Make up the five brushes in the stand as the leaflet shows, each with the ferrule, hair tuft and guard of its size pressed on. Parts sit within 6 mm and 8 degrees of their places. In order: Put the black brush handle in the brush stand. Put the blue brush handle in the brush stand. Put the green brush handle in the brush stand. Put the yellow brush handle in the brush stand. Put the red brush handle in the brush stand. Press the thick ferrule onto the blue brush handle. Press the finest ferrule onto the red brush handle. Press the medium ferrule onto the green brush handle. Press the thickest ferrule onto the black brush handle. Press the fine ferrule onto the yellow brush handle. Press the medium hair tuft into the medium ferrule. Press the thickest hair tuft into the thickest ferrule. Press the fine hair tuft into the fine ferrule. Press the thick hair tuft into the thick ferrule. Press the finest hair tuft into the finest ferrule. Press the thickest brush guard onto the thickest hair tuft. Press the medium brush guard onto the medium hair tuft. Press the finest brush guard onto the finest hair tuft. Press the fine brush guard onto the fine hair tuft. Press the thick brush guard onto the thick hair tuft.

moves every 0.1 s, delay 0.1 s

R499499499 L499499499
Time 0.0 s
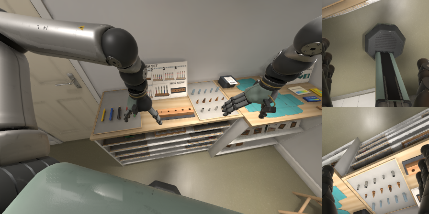C549 R590594323500600500403500523126t500425645i523574647m500574647r477574647e620502257 L481601319500600500597500477126t500576645i523426647m500426647r477426647e409518320 E513549

B503499503
B510496511
L500500500 B521492523
B531488533
B539486541
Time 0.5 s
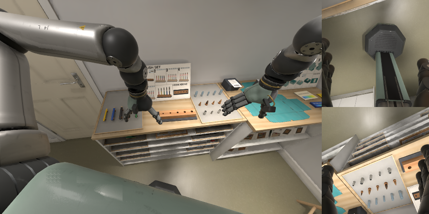C549 R590593324500600500403500523126t500425645i523574647m500574647r477574647e620502256 L481601321500600500597500477126t500576645i523426647m500426647r477426647e410519322 E513549

B545484548
B549483553
B550482555
B550482555
R498498497 B547484552
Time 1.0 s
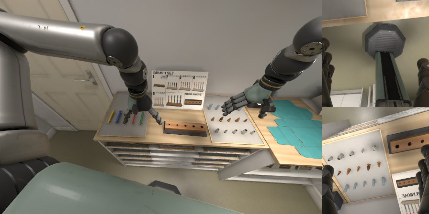C549 R590594323500600500403500523126t500425645i523574647m500574647r477574647e618502252 L481601319500600500597500477126t500576645i523426647m500426647r477426647e409519320 E513549

B542485546
B534488537
B526490529
B516494518
hold
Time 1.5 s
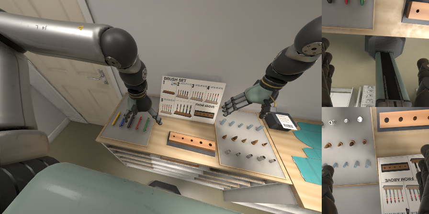C550 R590594322500600500403500523126t500425645i523574647m500574647r477574647e619501253 L480601319500600499597500477126t500576645i523426647m500426647r477426647e408518319 E513549

hold
hold
hold
hold
hold
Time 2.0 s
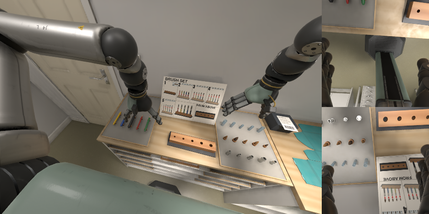C549 R590594323500600500403500523126t500425645i523574647m500574647r477574647e620502257 L481601320500600500597500477126t500576645i523426647m500426647r477426647e409519321 E513549

hold
hold
hold
hold
hold
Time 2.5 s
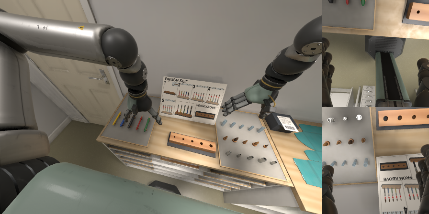C549 R590594323500600500403500523126t500425645i523574647m500574647r477574647e620502257 L481601319500600500597500477126t500576645i523426647m500426647r477426647e409518321 E513549

R500494500e499495503 L500494500e501495501
R500485500e499486503 L500486500e501486501
R499478499e499479502 L499478499e501479500
R499476497e498478502 L499475497e500478500
R499475498e498478502 L499475498e501479500
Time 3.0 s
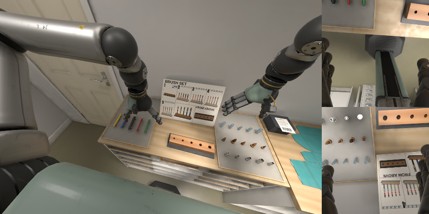C549 R590593323500600500403500523126t500425645i523574647m500574647r477574647e620503256 L481600319500600500597500477126t500576645i523426647m500426647r477426647e408519320 E513549

R499480499e499481503 L499481499e501482502
R499489499e500487504 L500489499e501488502
hold
R500500499
hold
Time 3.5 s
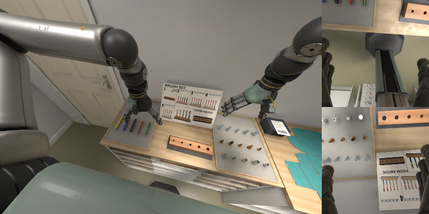C549 R590594323500600500403500523126t500425645i523574647m500574647r477574647e620502257 L481601319500600500597500477126t500576645i523426647m500426647r477426647e409519321 E513549

hold
hold
E492500
E469498
E441497
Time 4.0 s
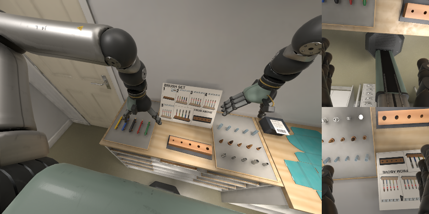C549 R589594325500600500402500521126t500425645i523574647m500574647r477574647e619502259 L479601319500600500598500479126t500576645i523426647m500426647r477426647e407519319 E512549

E424496
E427497
E450498
hold
hold
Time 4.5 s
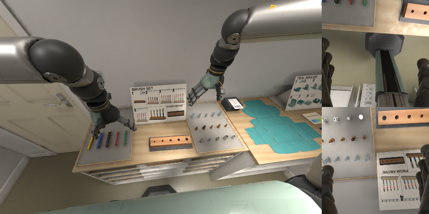C548 R553594348500600500401500488126t500425645i523574647m500574647r477574647e604502296 L452601307500600500599500512126t500576645i523426647m500426647r477426647e384519283 E493548

hold
R500499499
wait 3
L500500499
L502501499500499499500
L504501498499498498500
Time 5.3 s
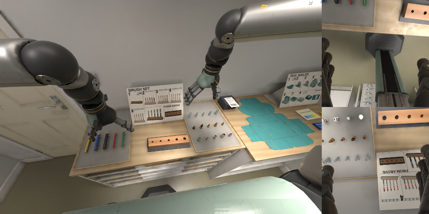C548 R551594349500600500401500486126t500425645i523574647m500574647r477574647e603502298 L450601306500600500599500514126t500576645i523426647m500426647r477426647e383519281 E492548

L506502498499497497500
L509503499499496496500
L511504499499495494500
L513504498498494493500e495514503
L514504497497493493500
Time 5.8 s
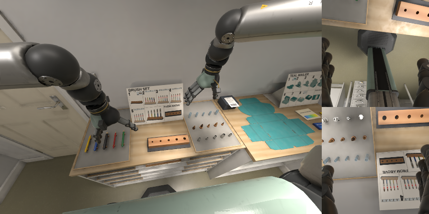C548 R551594349500600500401500486126t500425645i523574647m500574647r477574647e603502298 L455603306508600498597492522126t500576645i523426647m500426647r477426647e382522282 E492548

L516504498497492492500e496517504
L518505499497490491500
L520505499496489489500
L521503499495488489500e493523501
L522503499494487488500
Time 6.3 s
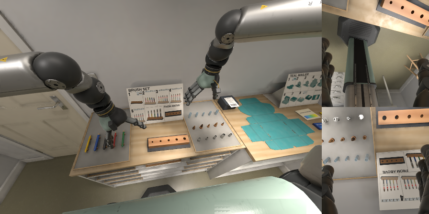C548 R551595349500600500401500486126t500425645i523574647m500574647r477574647e603502298 L465606306526596494589479540126t500576645i523426647m500426647r477426647e379531283 E492548

L522502500493485488500e493526500
L522501502492484487500
L522500502490483486500e493528497
L521499503489482486500
L520498505488481486500e493530494
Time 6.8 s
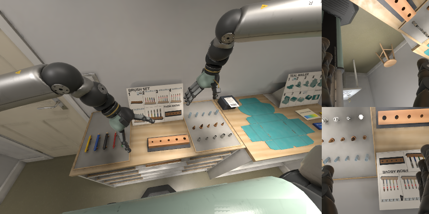C548 R551595349500600500401500486126t500425645i523574647m500574647r477574647e603502298 L478607307550586490566469568126t500576645i523426647m500426647r477426647e375545283 E492548

L519497507487480486500
L516495509486479486500e493531490
L514495511485478485500
L511495513483477485500e492531485
L507495515482476484500
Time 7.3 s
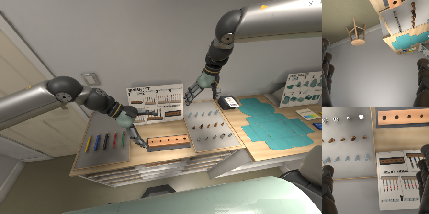C548 R551594349500600500401500486126t500425645i523574647m500574647r477574647e603502298 L488604313574567495526479594126t500576645i523426647m500426647r477426647e371560278 E492548

L503496517481477484500e493529481
L499496519480477485500
L495498521479476485500e494527478
L490500522478476484500
L485502523478476484500e494523474
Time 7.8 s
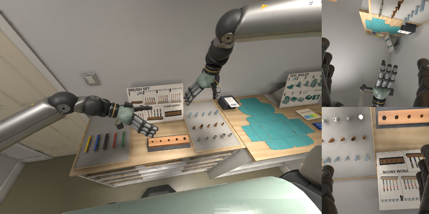C548 R551594349500600500401500486126t500425645i523574647m500574647r477574647e603502298 L488602324589544510480517597126t500576645i523426647m500426647r477426647e368575268 E492548

L480504524477476484500
L477507522477476483500e496519472
L475508521477477483500
L481508517479479482500e500520476
L493507512480482480500
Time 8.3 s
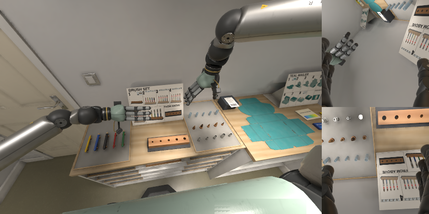C548 R551594349500600500401500486126t500425645i523574647m500574647r477574647e603502298 L477605338590526535457564563126t500576645i523426647m500426647r477426647e365585253 E492548

L506505507482485478500e512532485
L513501504483486476500e517538486
L514501502483487475500e520539484
L510501502483487474500
L503502504482485474500e524537477
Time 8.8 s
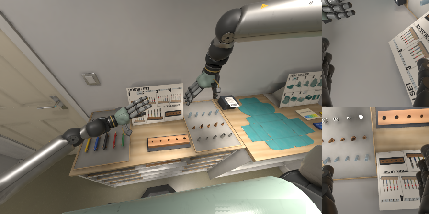C548 R551594349500600500401500486126t500425645i523574647m500574647r477574647e603502298 L480607342584503554480595525126t500576645i523426647m500426647r477426647e371602243 E492548

L495505508481483473500e529539473
L486508514480479473500e534538472
L476514521478475472500e541538471
L468521523477474474500e545536473
L463528522477473477500e548533476
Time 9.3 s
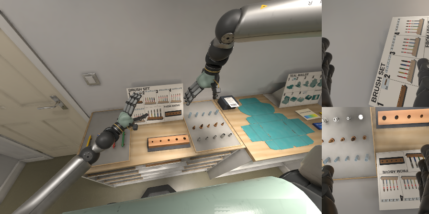C548 R551594349500600500401500486126t500425645i523574647m500574647r477574647e603502298 L471612351555493583530595488126t500576645i523426647m500426647r477426647e387621229 E492548

L462531519478474481500e549528482
L466530517480477485500e547523491
L469530516480480488500e547520499
L469528514480481490500e545516505
L465525510480481491500e542512509
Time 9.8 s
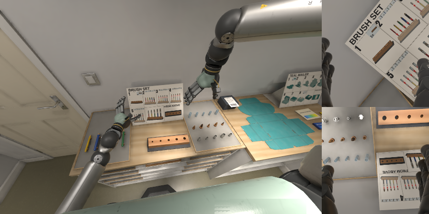C548 R551594350500600500401500486126t500425645i523574647m500574647r477574647e602502298 L451629362516519597565572475126t500576645i523426647m500426647r477426647e412635221 E492548

L458521506480481491500e537510512
L452517501482481490500e531507514
L449513496484481490500e525505515
L450512491484481490500e522503516
L455513486485483490500
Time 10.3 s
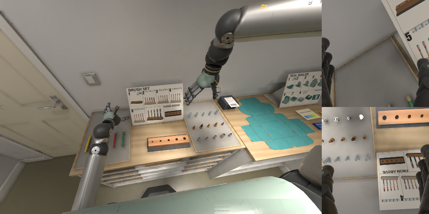C548 R551594349500600500401500486126t500425645i523574647m500574647r477574647e602502298 L426641363490550586585549481126t500576645i523426647m500426647r477426647e430640226 E492548

L461513483486484489500e517501515
L467514480486485489500
L474514479487487489500
L479513478488488489500
L484513478489490489500
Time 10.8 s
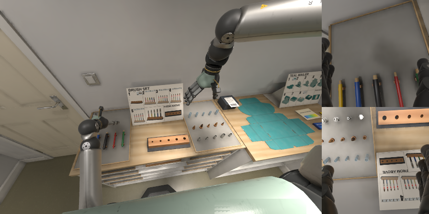C548 R551594349500600500401500486126t500425645i523574647m500574647r477574647e602502298 L408650352482573566596526496126t500576645i523426647m500426647r477426647e441640233 E492548

L487512478490491490500
L491511479491492490500
L494510481492493491500
L497509483492494492500
L497507485493495494500
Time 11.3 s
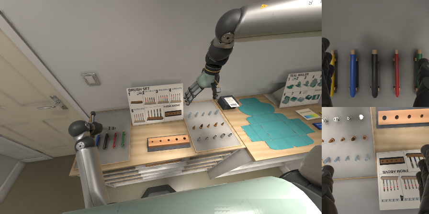C548 R551594349500600500401500486126t500425645i523574647m500574647r477574647e602502298 L403657341489586550599508509126t500576645i523426647m500426647r477426647e448640237 E492548

L498505487495496495500
L499504490496497495500
L500502493497498496500e505499505
L500501495
hold
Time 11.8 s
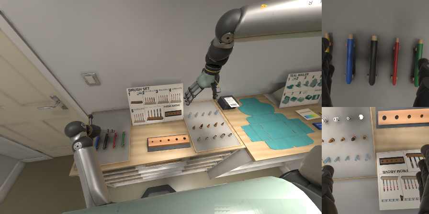C548 R551594349500600500401500486126t500425645i523574647m500574647r477574647e602502298 L403659336494591542599500514126t500576645i523426647m500426647r477426647e449639239 E492548

L499500499500499500500
hold
L500499499500500500500
Lt500499500i500501500m500501500r500501500
L499500499t500495500i500505500m500505500r500505500
L499501499498500500500t500492500i500508500m500508500r500508500
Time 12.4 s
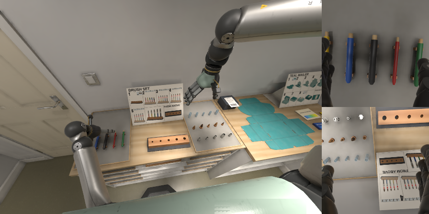C548 R551594349500600500401500486126t500425645i523574647m500574647r477574647e602502298 L403659335494591542599500515126t500575645i523426647m500426647r477426647e449639239 E492548

L499503501496500499500t500490500i500510500m500510500r500510500
L499505502495500499500t500490500i500510500m500510500r500510500
L500507502494500499500t500491500i500510500m500510500r500510500
L499507502493500499500t500493500i500510500m500510500r500510500
L499508502492500499500t500494500i500511500m500511500r500511500
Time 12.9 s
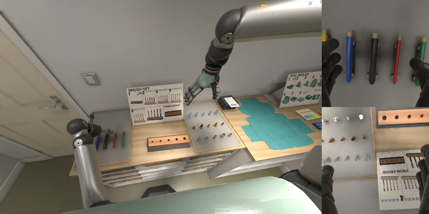C548 R551594349500600500401500486126t500425645i523574647m500574647r477574647e602502298 L402662336495594535599500515104t500562646i523441647m500441647r477441647e444639241 E492548

L499509502492501499500t500494500i500511500m500511500r500511500
L499509501492500498500t500493500i500511500m500511500r500511500
L500509501492500498500t500492499i500511500m500511500r500511500
L499509502492500499500t500491499i500512500m500512500r500512500
L499509502492500499500t500491500i500512500m500512500r500512500
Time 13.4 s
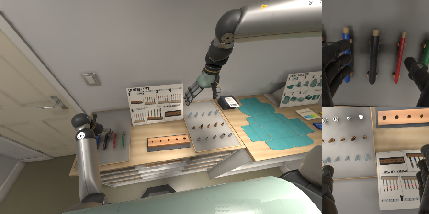C548 R551594349500600500401500486126t500425645i523574647m500574647r477574647e603502298 L402667337497598520599500514079t500553646i523457647m500457647r477457647e437638246 E492548

L500508503492500499500t500490500i500512500m500512500r500512500
L500508502492500499500t500490500i500505500m500505500r500505500
L499508502493500499500t500490500i500505500m500505500r500505500
L499507501494500499500t500490500i500504500m500504500r500504500
L499504500496500499500t500489500
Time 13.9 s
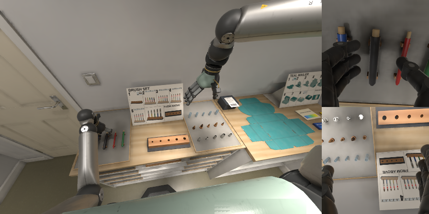C548 R551594349500600500401500486126t500425645i523574647m500574647r477574647e603502298 L402672339499600505599500515053t500540645i523470647m500470647r477470647e432636253 E492548

L500502500497500499500t500498499
Lt500489497i500507498m500507498r500507498
Lt500497500i500501500m500501500r500501500
Lt500496500i500499500m500499500r500499500
Lt500495500i500501500m500501500r500501500
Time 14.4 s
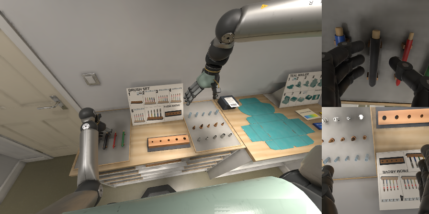C548 R551594349500600500401500486126t500425645i523574647m500574647r477574647e603502298 L402674339500600500599500515035t500529644i523477646m500477646r477477646e430635255 E492548

Lt500499500i500498500m500498500r500498500
Li500499500m500499500r500499500
hold
hold
L500499498
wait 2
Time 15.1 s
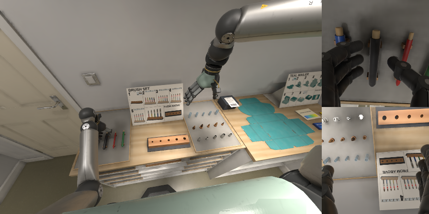C548 R551594349500600500401500486126t500425645i523574647m500574647r477574647e603502298 L402674339500600500599500515036t500528644i523474646m500474646r477474646e430635255 E492548

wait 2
L500500499
L500501499
L500503499
L499505499
L499506499
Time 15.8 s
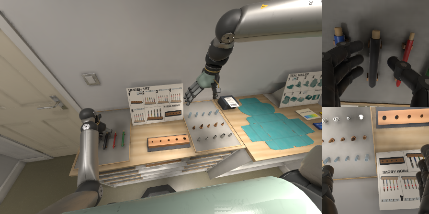C548 R551594349500600500401500486126t500425645i523574647m500574647r477574647e603502298 L402675339500600500599500515036t500528644i523474646m500474646r477474646e430635255 E492548

L499505499
L499505499
L499505498
L500505498501499500500
L500503499
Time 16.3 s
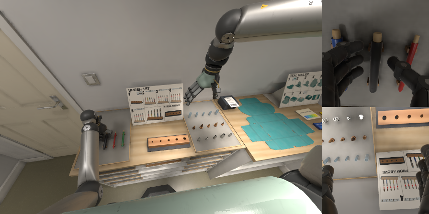C548 R551594349500600500401500486126t500425645i523574647m500574647r477574647e603502298 L401678339500600500599500515036t500528644i523474646m500474646r477474646e431635255 E492548

L500501500
L499500500
hold
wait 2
L500500498t500498500i500503500m500503500r500503500
Lt500496500i500505500m500505500r500505500
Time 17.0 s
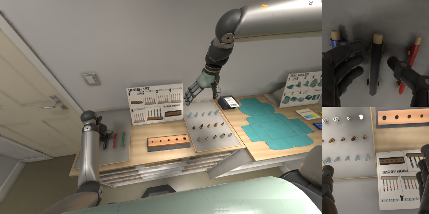C548 R551594349500600500401500486126t500425645i523574647m500574647r477574647e603502298 L401679339500600501599500515036t500528644i523474646m500474646r477474646e431635254 E492548

hold
Lt500496500i500505500m500505500r500505500
Lt500496500i500505500m500505500r500505500
hold
Lt500497500i500505500m500505500r500505500
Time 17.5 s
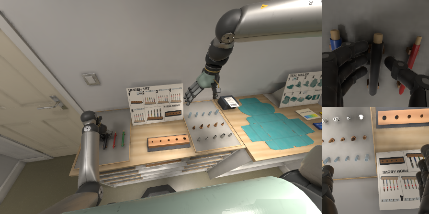C548 R551594349500600500401500486126t500425645i523574647m500574647r477574647e603502298 L401680339500600501599500515024t500523644i523482646m500482646r477482646e431636254 E492548

Lt500496501i500505500m500505500r500505500
Li500505500m500505500r500505500
Lt500496500i500505500m500505500r500505500
Lt500495500i500501500m500501500r500499500
Lt500495500i500499500m500499500r500499500
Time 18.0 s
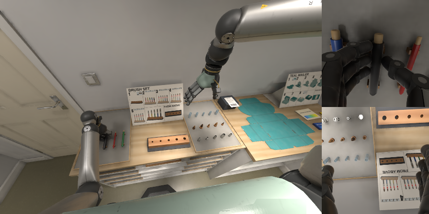C548 R551594349500600500401500486126t500425645i523574647m500574647r477574647e603502298 L401679339500600501599500515014t500518645i523487647m500487647r477487647e431636254 E492548

Lt500496499i500503499m500503499r500503499
Lt500489495i500509497m500509497r500509497
Lt500481491i500514495m500514495r500513496
Lt500480489i500514494m500514494r500513495
Lt500479490r500513495
Lm500513495
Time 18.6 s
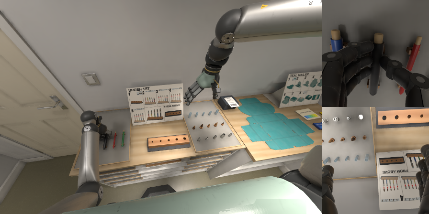C548 R551594349500600500401500486126t500425645i523574647m500574647r477574647e603502298 L401679339500600501599500515009t500515644i523489646m500488646r477488646e431636254 E492548

Lt500480490i500513495e493499501
hold
Le490498502
L501500499e488497503
Le488496504
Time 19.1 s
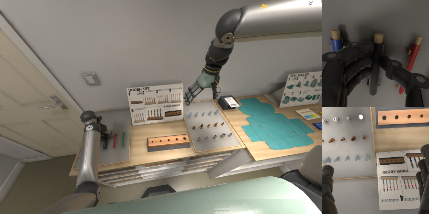C548 R551594349500600500401500486126t500425645i523574647m500574647r477574647e603502298 L401679339500600501599500515009t500515644i523489646m500489647r477488646e428635254 E492548

hold
Le491496506
Le488494508
Le489494508
hold
